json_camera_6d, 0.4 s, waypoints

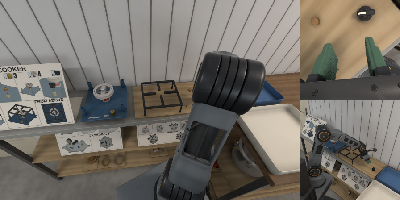R 288 -56 733, 21 33 92, 87 36 -33, 47. Base. Head -27 47. Camera 1408, 0 -68 -73
{"arm": {"position": [0.288, -0.056, 0.733], "rotation": [0.438, -0.873, 0.216, 0.873, 0.357, -0.332], "gripper": 0.047}, "base": [0.000, 0.000, 0.000], "head": [-0.471, 0.819]}

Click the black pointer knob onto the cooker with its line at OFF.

{"arm": {"position": [0.326, -0.037, 0.756], "rotation": [0.469, -0.862, 0.191, 0.851, 0.382, -0.361], "gripper": 0.047}, "base": [0.000, 0.000, 0.001], "head": [-0.468, 0.813]}
